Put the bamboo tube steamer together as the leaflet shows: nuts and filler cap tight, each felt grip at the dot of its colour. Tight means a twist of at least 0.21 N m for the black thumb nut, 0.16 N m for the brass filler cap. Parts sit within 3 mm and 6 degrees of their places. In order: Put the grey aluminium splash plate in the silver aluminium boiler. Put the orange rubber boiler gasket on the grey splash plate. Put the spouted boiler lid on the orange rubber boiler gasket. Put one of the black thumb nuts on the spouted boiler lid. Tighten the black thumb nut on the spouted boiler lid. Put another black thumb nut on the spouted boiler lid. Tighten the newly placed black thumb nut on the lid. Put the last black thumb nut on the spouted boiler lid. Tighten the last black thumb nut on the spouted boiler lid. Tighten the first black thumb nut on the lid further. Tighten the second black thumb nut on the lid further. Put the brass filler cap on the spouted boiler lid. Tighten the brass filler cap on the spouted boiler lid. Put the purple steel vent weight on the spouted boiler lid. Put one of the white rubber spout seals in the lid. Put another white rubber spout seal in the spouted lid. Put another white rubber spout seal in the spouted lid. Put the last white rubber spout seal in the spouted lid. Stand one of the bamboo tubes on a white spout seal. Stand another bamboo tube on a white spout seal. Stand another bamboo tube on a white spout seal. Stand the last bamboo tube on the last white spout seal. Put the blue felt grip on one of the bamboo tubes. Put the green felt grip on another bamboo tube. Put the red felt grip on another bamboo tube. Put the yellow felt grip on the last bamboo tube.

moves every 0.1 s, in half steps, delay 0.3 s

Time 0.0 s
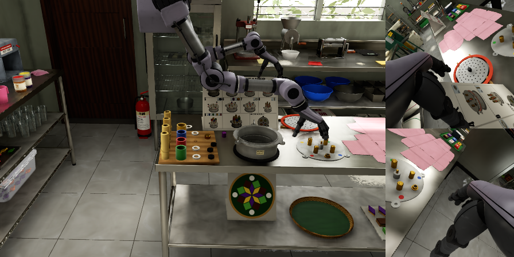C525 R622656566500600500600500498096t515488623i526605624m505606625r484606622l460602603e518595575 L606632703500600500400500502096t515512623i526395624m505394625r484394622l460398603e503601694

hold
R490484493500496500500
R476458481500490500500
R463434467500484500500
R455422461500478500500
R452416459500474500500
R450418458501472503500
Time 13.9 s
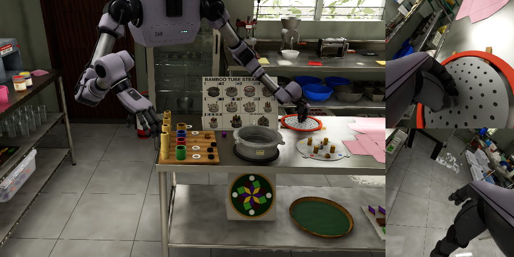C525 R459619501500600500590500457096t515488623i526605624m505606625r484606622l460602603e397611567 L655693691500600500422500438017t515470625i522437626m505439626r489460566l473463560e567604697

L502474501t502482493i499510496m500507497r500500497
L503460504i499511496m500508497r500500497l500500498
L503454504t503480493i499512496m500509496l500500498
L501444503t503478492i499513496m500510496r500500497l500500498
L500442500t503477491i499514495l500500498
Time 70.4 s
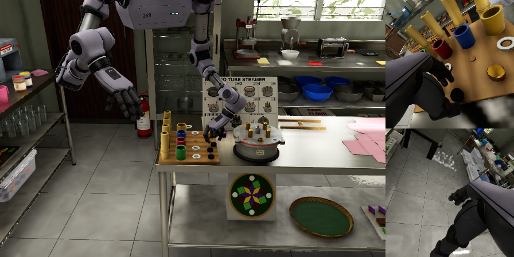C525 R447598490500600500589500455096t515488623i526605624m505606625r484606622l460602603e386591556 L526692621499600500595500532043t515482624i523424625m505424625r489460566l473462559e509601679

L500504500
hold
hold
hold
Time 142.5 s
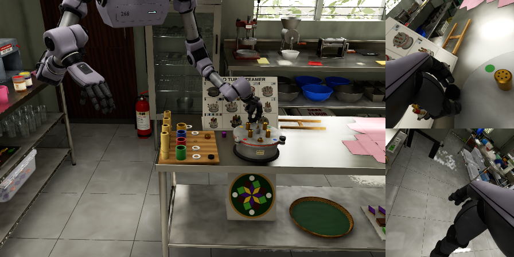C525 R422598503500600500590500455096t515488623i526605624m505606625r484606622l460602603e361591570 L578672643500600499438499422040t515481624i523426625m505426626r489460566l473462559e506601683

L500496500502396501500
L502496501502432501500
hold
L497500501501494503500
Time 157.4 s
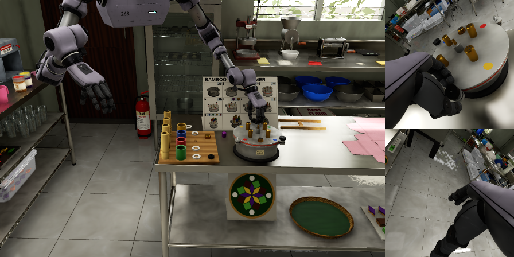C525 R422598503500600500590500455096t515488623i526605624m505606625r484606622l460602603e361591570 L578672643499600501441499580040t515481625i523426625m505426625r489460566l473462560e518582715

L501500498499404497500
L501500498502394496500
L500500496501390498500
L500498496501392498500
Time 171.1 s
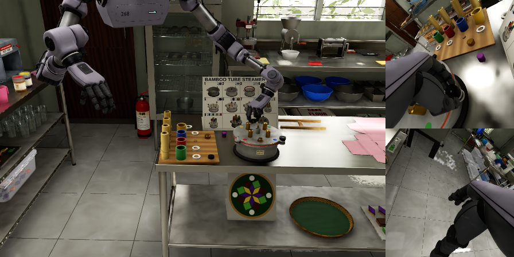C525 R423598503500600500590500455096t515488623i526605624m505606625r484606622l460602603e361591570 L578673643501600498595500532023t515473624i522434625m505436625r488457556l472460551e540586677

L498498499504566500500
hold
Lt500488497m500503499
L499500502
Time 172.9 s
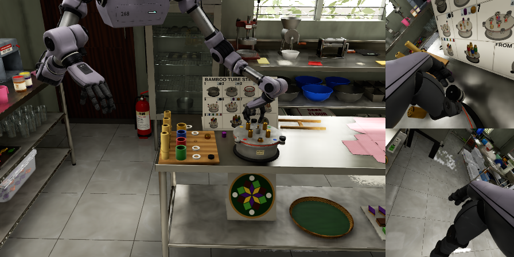C525 R422598503500600500590500455096t515488623i526605624m505606625r484606622l460602603e361591570 L578672643500600500590500456043t516483624i523424625m505425625r488458561l473462556e535591663

L500498500500496500500r500501501
L500498500500476500500
L502500501500452500500
L501500503500438500500
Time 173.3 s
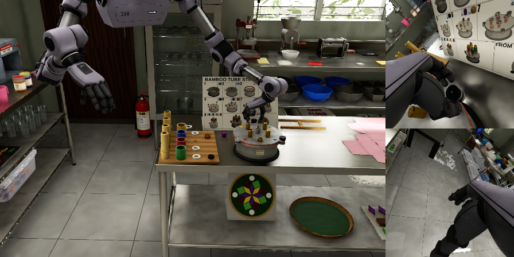C525 R422598503500600500590500455096t515488623i526605624m505606625r484606622l460602603e361591570 L578672643500600500590500457044t515483624i523424625m505424625r489460565l473463559e536591663

L502496501500440500500
L500482500500462500500
L498466499
L480462494497494501500
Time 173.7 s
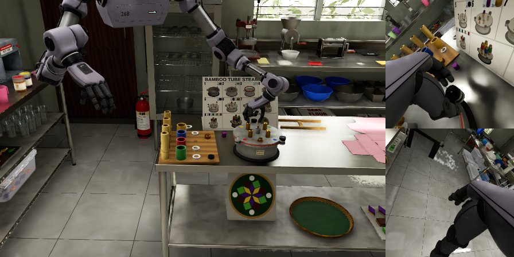C525 R423598503500600500590500455096t515488623i526605624m505606625r484606622l460602603e361591570 L578672643500600500599500489044t515483624i523424625m505424625r489460566l473463559e538589667

L457464487499494502500
L432478480499494502500
L414492470500492500500
L401502466499490502500
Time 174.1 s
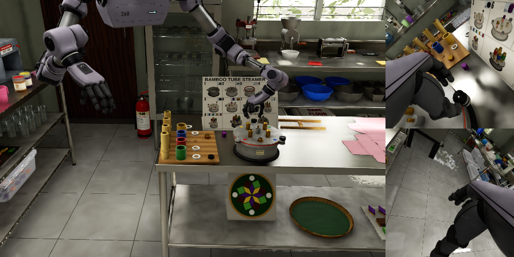C525 R423598503500600500590500455096t515488623i526605624m505606625r484606622l460602603e361591570 L574665642500600500600500503044t515483624i523424625m505424625r489460566l473463559e539586681

L395506463499488502500
L403510456499488502500
L409514445499488502500
L416516433499488502500
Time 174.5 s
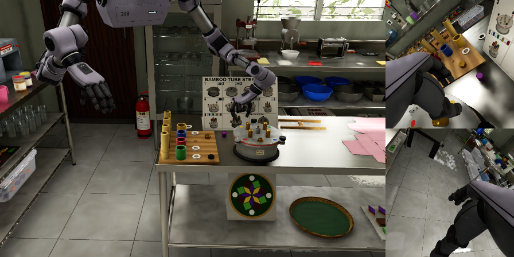C525 R422598503500600500590500455096t515488623i526605624m505606625r484606622l460602603e361591570 L554664635500600501600500509044t515483624i523424625m505424625r489460566l473463559e530589690

L426518425500488500500
L438516415498488499500
L446514410498488499500
L454516408500488500500
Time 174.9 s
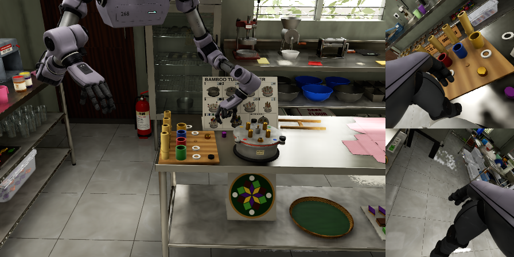C525 R422598503500600500590500455096t515488623i526605624m505606625r484606622l460602603e361591570 L537667622500600501598500518044t515483624i523424625m505424625r489460566l473463559e516598684

L456522407500488500500
L463534411500490500500
L470546423500490500500
L480554449
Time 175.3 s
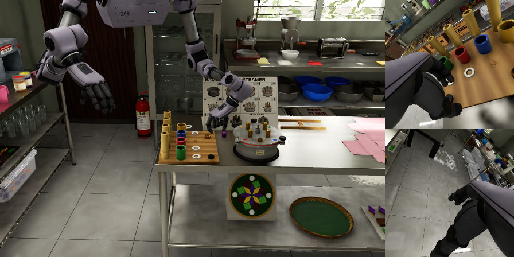C525 R422598503500600500589500455096t515488623i526605624m505606625r484606622l460602603e361591570 L527671603500600500596500527044t515483624i523424625m505424625r489460566l473463559e504604667

L489554474498496499500
L497536494
hold
hold
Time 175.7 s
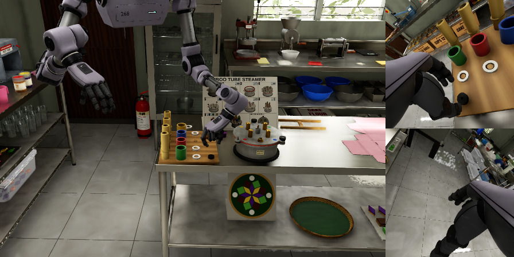C525 R422598503500600500590500455096t515488623i526605624m505606625r484606622l460602603e361591570 L522682591499600500595501531044t515483624i523424625m505424625r489460566l473463559e500604653

L500500500
L500504500
L499518497
L499534497
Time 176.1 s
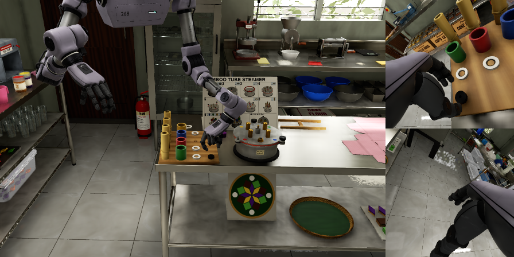C525 R422598503500600500590500455096t515488623i526605624m505606625r484606622l460602603e361591570 L522683591500600500595500532044t515483624i523424625m505424625r489460566l473463559e500604652

L499542497
L498540499501498498500
L498534499
L498526499
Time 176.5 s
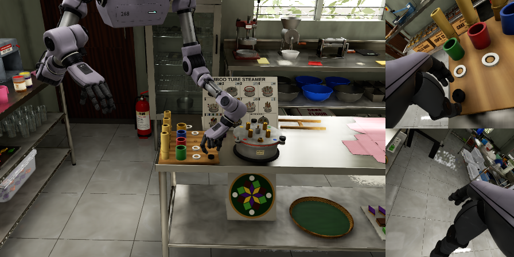C525 R422598503500600500589500455096t515488623i526605624m505606625r484606622l460602603e361591570 L522689590500600500595500532044t515483624i523424625m505424625r489460566l473463559e502603649

L499516497
hold
hold
hold
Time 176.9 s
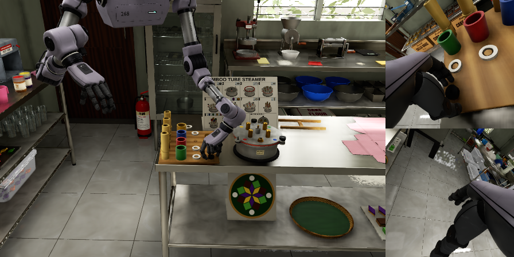C525 R422598503500600500590500455096t515488623i526605624m505606625r484606622l460602603e361591570 L522695590500600500595500533044t515483624i523424625m505424625r489460566l473463559e503603645

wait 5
L498498499t500496500i500503500m500504500
Lt500493500i499507500m500507500
L498500499t500490500i499510500m500510500
L500502500t500491500i500504500m500505500
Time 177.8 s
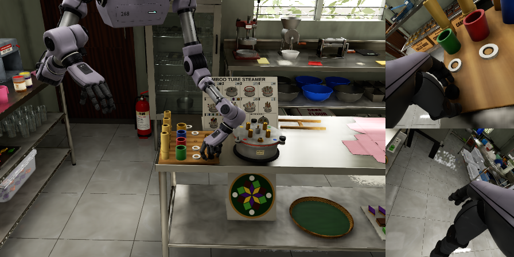C525 R422598503500600500590500455096t515488623i526605624m505606625r484606622l460602603e361591570 L522695590500600500595500533043t515483624i523424625m505424625r489460566l473463559e503602645

L500502500t500497500i500504500m500505500
Li500503500
Lt501492498i500505499m500505498r500500499l500500499
L497498501t502480494i499509497m500508496r500500497l500500497
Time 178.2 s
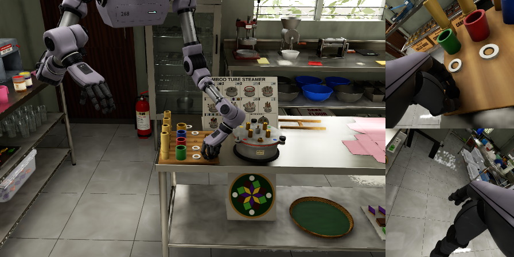C525 R422598503500600500590500455096t515488623i526605624m505606625r484606622l460602603e361591570 L521695590500600500595500533026t515473624i522432625m505433625r489460566l473463559e502602645

L500488500t503476492i499510497m500509496
L500478500t502480494i499509498m500508497r500500497
L502466501i499510497m500509497r500500497l500500498
L501462503t501483495i499510497l500500498
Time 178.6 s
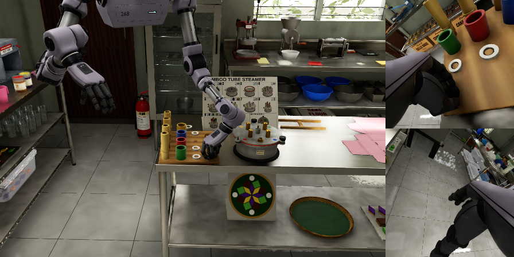C525 R422598503500600500590500455096t515488623i526605624m505606625r484606622l460602603e361591570 L521694590500600500595500533022t515471624i522434625m505435624r489460563l473463557e502603645

L499476502t501484495m500508497r500500497l500500498
L500492500t501486496i499508498m500507498r500499497l500500498
Lt501487496i499507498l500499498
Lt501487497m500506498r500499498l500499498
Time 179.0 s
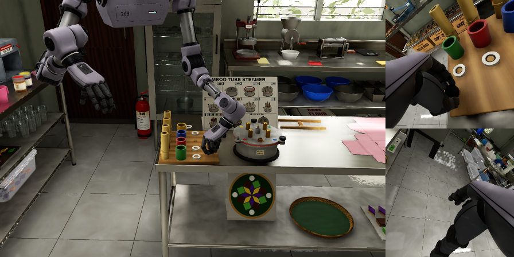C525 R422598503500600500590500455096t515488623i526605624m505606625r484606622l460602603e361591570 L521688590501600500595499533022t515471624i522434625m505435625r489460560l473463555e500604650

Lt501488497r500499498l500499498 B501500500
Lt501489497i500506498 B507498500
Li500506499m500505498r500499499l500499499 B519495500
Lr500498499 B534490500
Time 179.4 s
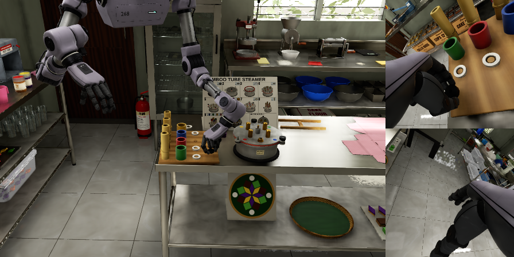C525 R422598503500600500590500455096t515488623i526605624m505606625r484606622l460602603e361591570 L521688590500600500595500533022t514472624i522434625m505435625r488459557l473462552e500604650

Lt502488497l500499499 B547486500
Ll500499499 B555484499
B560483499
L501498498 B561483500
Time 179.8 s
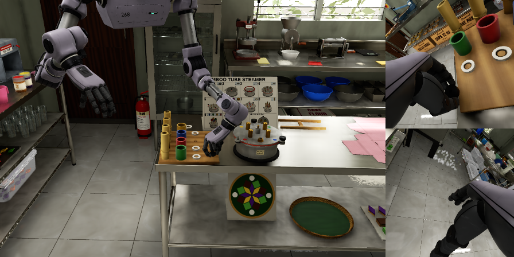C525 R425598491500600500589500455096t515488623i526605624m505606625r484606622l460602603e364591557 L524688578500600500595500533023t515472624i522434625m505435625r488457556l472461551e503604637

Lt501489497 B557483500
B551485500
B539489500
B527493500
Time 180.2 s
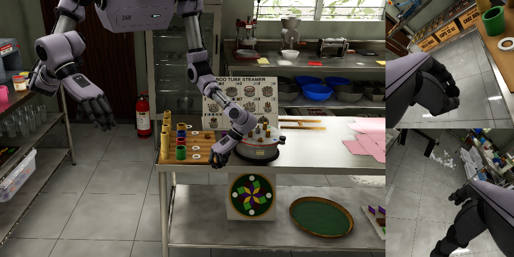C525 R431598465500600500589500455096t515488623i526605624m505606625r484606622l460602603e370591532 L530688552500600500595500532023t515472624i522434625m505435625r488457555l472460550e509604612

B513496500
hold
hold
Lt500490497
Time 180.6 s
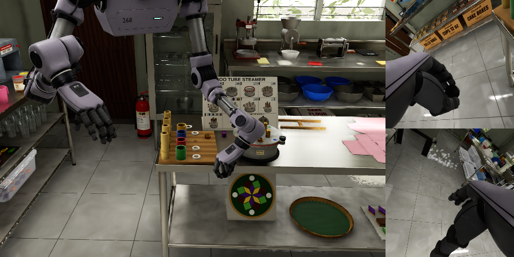C525 R434598452500600500589500455096t515488623i526605624m505606625r484606622l460602603e373591519 L533687539500600500595500532023t515472624i522434625m505435625r488457555l472460550e512604599

hold
hold
Lt501488497
hold
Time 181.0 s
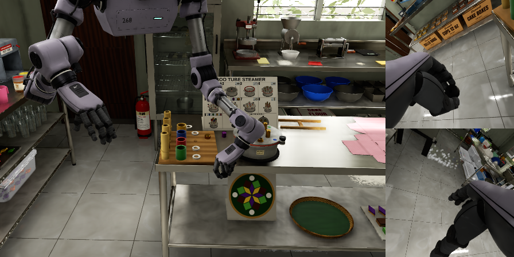C525 R433598453500600500589500455096t515488623i526605624m505606625r484606622l460602603e372591520 L532688540500600500595500532023t514472624i522434625m505435625r488457555l472460550e511604599

hold
L505494512500484500500
L508488523500468500500
L511488531500460500500
L511488526500460500500
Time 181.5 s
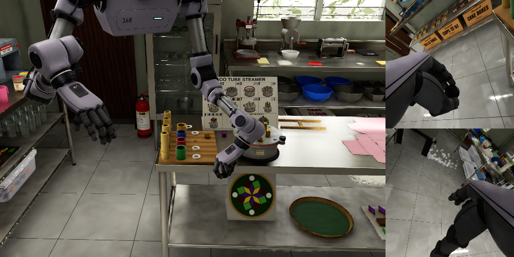C525 R433598452500600500589500455096t515488623i526605624m505606625r484606622l460602603e372591519 L532687540500600500594500533023t514472624i522434625m505435625r488457555l472460550e511604599

L508488523500460500500
L508488524500460500500
L506490523497460501500
L507490522498462499500
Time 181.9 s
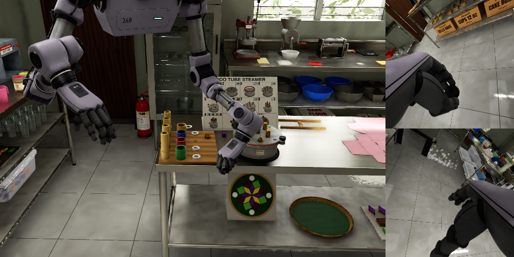C525 R433598452500600500589500455096t515488623i526605624m505606625r484606622l460602603e372591519 L535684546500600501579499561023t514472624i522434625m505435625r488457555l472460550e510605615

L507490522500460500500
L505490521500460500500
L508490520500460500500
L508490520498460499500
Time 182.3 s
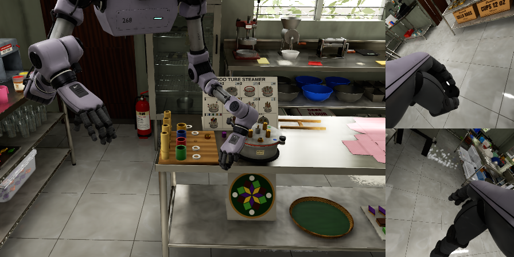C525 R433598452500600500589500455096t515488623i526605624m505606625r484606622l460602603e372591519 L536682550500600500562499579023t514472624i522434625m505435625r488457555l472460550e508605624

L506490519498462499500
L506490519500460500500
L507490517500460500500
L507490517500460500500
